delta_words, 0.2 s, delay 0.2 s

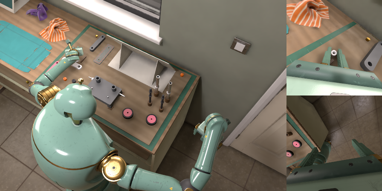R 303 1191 409, 0 100 0, 69 0 -72, 110. L -463 1419 1159, -12 57 81, 99 0 15, 20. Base. Camera 2248, 0 88 48, 100 0 0

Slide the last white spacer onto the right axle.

R right 0 L up 4 near 1 tipaway 0 close 20 B500500500
